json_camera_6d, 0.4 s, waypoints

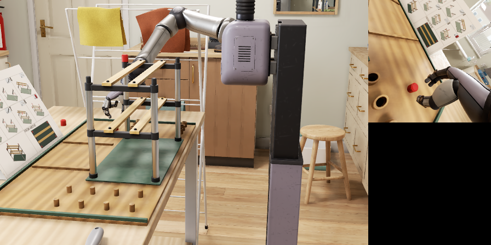R -258 -29 1903, 0 96 28, -98 5 -18, 32, tips 13 17 105, 20 61 105, 5 62 105, -8 33 55. Base. Camera 556, 0 -96 -27
{"arm": {"position": [-0.258, -0.029, 1.903], "rotation": [0.185, 0.271, -0.945, -0.983, 0.053, -0.177], "gripper": 0.032, "thumb": [0.013, 0.017, 0.105], "index": [0.020, 0.061, 0.105], "middle": [0.005, 0.062, 0.105], "ring": [-0.008, 0.033, 0.055]}, "base": [0.000, 0.000, 0.000]}

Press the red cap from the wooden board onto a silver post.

{"arm": {"position": [-0.260, -0.016, 1.891], "rotation": [0.185, 0.269, -0.945, -0.983, 0.052, -0.177], "gripper": 0.032, "thumb": [0.013, 0.017, 0.105], "index": [0.020, 0.061, 0.105], "middle": [0.005, 0.062, 0.105], "ring": [-0.008, 0.034, 0.055]}, "base": [0.000, 0.000, 0.000]}
